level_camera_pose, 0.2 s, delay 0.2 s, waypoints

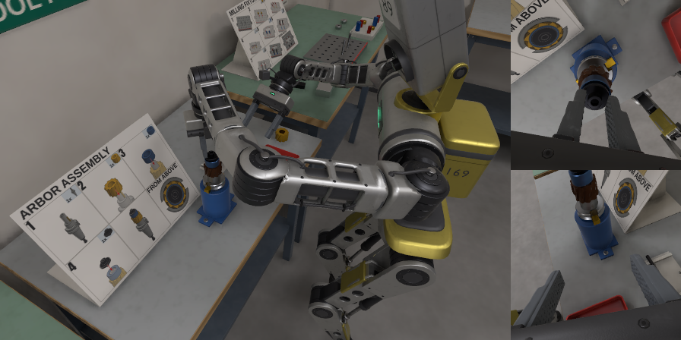R 12 638 835, -50 64 -59, -76 0 65, 78. L -108 606 694, 0 100 0, 97 0 24, 24. Base. Camera 1642, 1 70 72, 100 -1 0
R503660459450564441424500565078 L473652423500600500597500524024 B500500500

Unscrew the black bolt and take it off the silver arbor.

R503659459451564441423500564078 L473652423500600500579500438024 B499500500
